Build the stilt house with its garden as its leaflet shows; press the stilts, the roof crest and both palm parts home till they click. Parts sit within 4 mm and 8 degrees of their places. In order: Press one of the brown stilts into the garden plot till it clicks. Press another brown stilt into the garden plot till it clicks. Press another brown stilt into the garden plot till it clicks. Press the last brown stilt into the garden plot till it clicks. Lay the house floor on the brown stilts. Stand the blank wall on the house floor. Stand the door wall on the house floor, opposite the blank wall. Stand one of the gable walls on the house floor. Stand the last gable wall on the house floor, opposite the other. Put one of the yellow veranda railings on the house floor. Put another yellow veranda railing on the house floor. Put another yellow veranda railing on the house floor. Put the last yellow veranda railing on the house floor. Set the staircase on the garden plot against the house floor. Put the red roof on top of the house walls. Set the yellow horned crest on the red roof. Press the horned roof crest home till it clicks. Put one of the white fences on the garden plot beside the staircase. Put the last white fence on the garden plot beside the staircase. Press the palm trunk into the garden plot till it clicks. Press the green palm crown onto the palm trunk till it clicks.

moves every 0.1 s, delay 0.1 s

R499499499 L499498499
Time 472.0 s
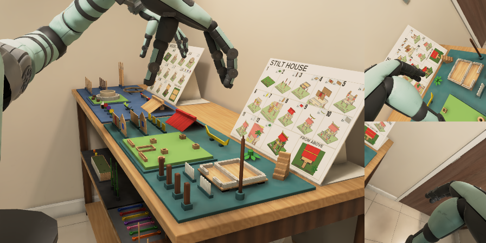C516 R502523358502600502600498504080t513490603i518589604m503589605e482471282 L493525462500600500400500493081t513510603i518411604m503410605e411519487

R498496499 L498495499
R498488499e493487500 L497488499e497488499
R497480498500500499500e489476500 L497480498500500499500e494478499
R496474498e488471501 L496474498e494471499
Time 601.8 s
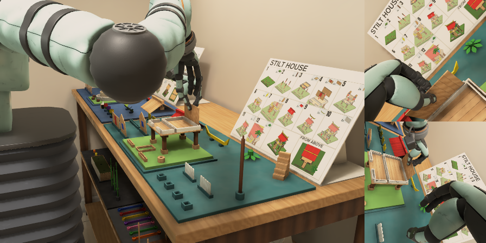C516 R504545443500600504549497587040t513513604i518566605m503565606e485516352 L511567502505600504409506459000t513466604i518455605m504455605e432539540

L499502501
L498502501
L498501500
L499502500
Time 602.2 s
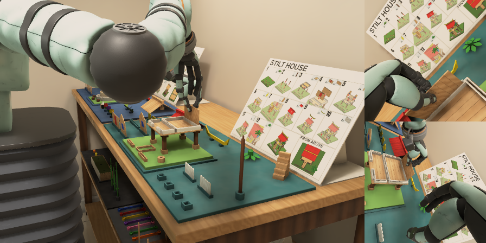C516 R504545443500600504549497587040t513513604i518566605m503565606e485516352 L511569502505600504409506460000t513466604i518455605m504455605e432539540

L499502501
L498501501
hold
L498500502
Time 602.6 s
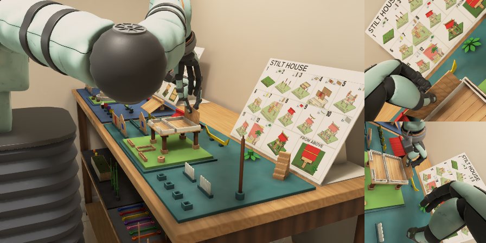C516 R504545443500600504549497587040t513513604i518566605m503565606e485516352 L511570502505600504409506460000t513466604i518455605m503455605e431540540

L499499501
hold
hold
hold
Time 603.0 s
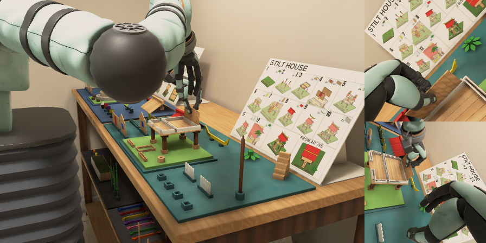C516 R504545443500600504549497587040t513513604i518566605m503565606e485516352 L511570502505600504409506459000t513466604i518455605m503455605e431540540

L498499500t500495498i499504499m500502499
Lt500498500i500501500m500501500
Lt500501500i500499500m500499500
Lt500501500i500499500m500499500
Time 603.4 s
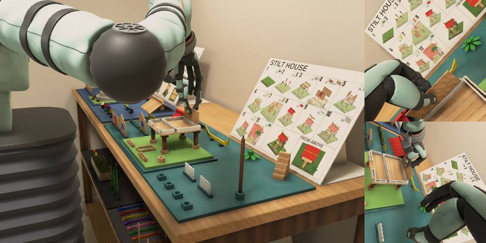C516 R504545443500600504549497587040t513513604i518566605m503565606e485516352 L511570502505600504409506459000t513467605i518455605m503454605e431540540

Lt500502500i500498500m500498500
Lt500502500i500497500m500497500
Lt500506500i500494500m500494500
Lt500509500i500491500m500491500
Lt500508500
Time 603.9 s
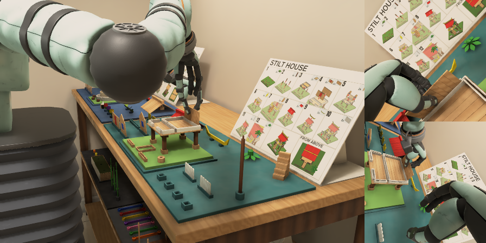C516 R504545443500600504549497587040t513513604i518566605m503565606e485516352 L511570502505600504409506460012t513473605i518448605m503448605e431540540

hold
hold
hold
L499498501t500501500
L499493501
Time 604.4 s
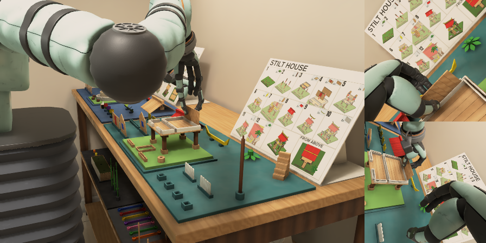C516 R504545443500600504549497587040t513513604i518566605m503565606e485516352 L511570502505600504409506460021t513477605i518444605m503444605e431540540

L498488501
L497484501
L497482502
L493485505
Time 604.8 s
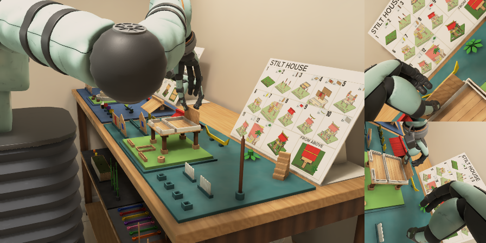C516 R504545443500600504549497587040t513513604i518566605m503565606e485516352 L510565502505600504409506460022t512478605i518444605m503443605e432538540

L488491509
L483496514
L479499518
L475501521
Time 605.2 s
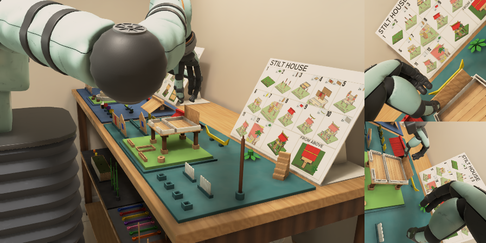C516 R504545443500600504549497587040t513513604i518566605m503565606e485516352 L506562506505600504409506460022t512478605i518444605m503443605e429539544

L471502524i500499500m500499500e476503523
L470501525
L470501526500499501500
L470501526
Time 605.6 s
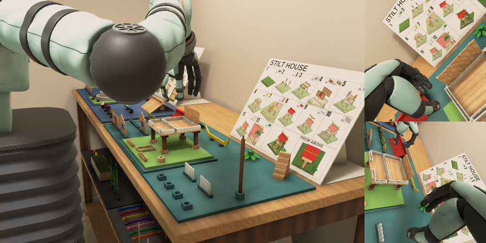C516 R504545443500600504549497587040t513513604i518566605m503565606e485516352 L495563516506600504409507460022t512478605i518443605m503443605e418541554

L470502526
L470502525499500501500
L469502525499500502500t500501500
L469503524
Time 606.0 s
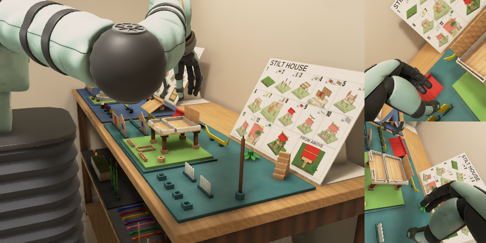C516 R504545443500600504549497587040t513513604i518566605m503565606e485516352 L480564529505600503409505459023t512478605i518443605m503443605e399540565

L469504523
L469505522500499502500
L468506521499499502500
L467507520
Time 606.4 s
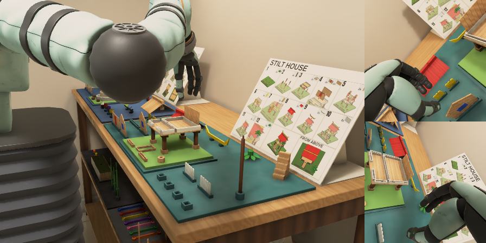C516 R504545443500600504549497587040t513513604i518566605m503565606e485516352 L467567539503600503409503458023t512479605i518443605m503443605e381536571

L467508519500500501500
L469509517
L471509515499500501500
L475510513
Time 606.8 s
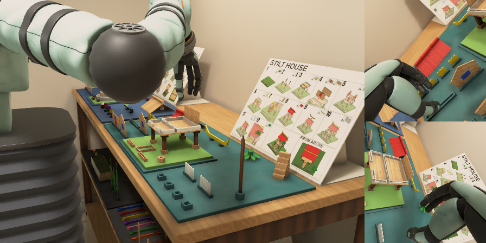C516 R504545443500600504549497587040t513513604i518566605m503565606e485516352 L453571547502600502409502458023t512479605i518443605m503443605e363528574

L479511512500500501500
L484515509
L488519506500499501500
L493520503
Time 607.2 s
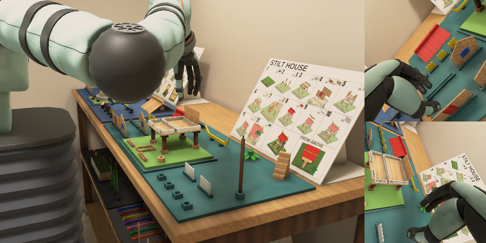C516 R504545443500600504549497587040t513513604i518566605m503565606e485516352 L445576552501600501409501459024t512479605i518443605m503443605e355525573

L497520501
L499517500
L499514499
L499510499
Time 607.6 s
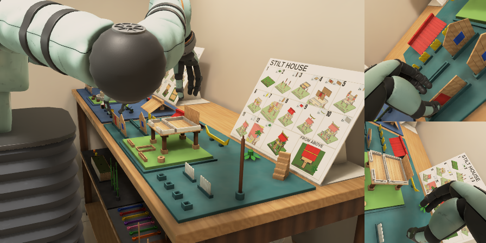C516 R504545443500600504549497587040t513513604i518566605m503565606e485516352 L443585553500600501409500458024t512479605i518443605m503443605e353530571

L499506499
hold
L500500500
hold
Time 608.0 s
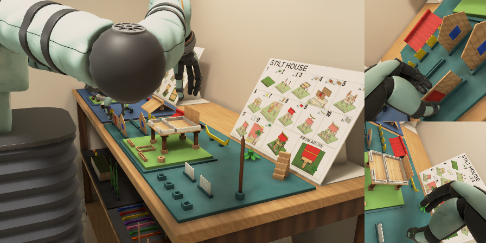C516 R504545443500600504549497587040t513513604i518566605m503565606e485516352 L443589553500600501409500458024t512479605i518443605m503443605e352532569

hold
L499498499
hold
L499498499t500499500
L499498498499501500500t501495499i500503499m500502499
Lt500498500i500502500m500502500
